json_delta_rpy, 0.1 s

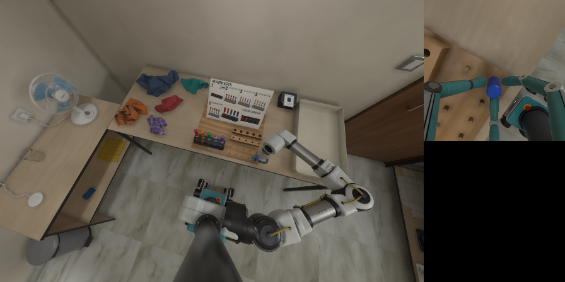R 432 -214 37, 0 0 -100, -100 -3 0, 28, tips 0 -20 200, 18 11 199, -17 10 200. Base. Camera 113 8 999, 34 11 -93, 29 -96 -1

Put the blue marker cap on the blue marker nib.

{"arm": {"grip": 0.12}}
